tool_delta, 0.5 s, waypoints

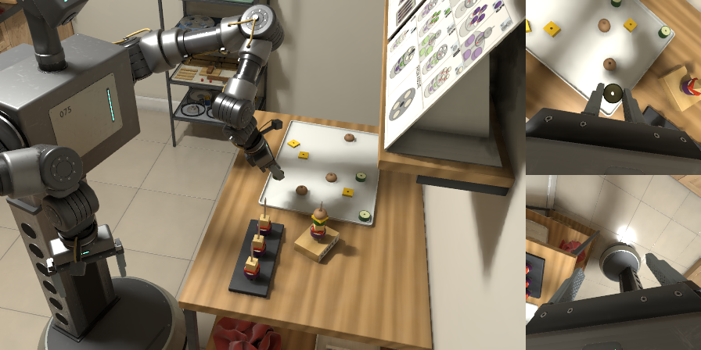R -324 830 666, 0 100 0, -89 0 -45, 110. L 70 940 1167, 53 84 14, 24 0 -97, 33. Base. Camera 1053, 2 63 77, 100 -3 0

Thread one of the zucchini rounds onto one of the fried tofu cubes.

R499499499500500500500 L482595418490500515467 B500500500
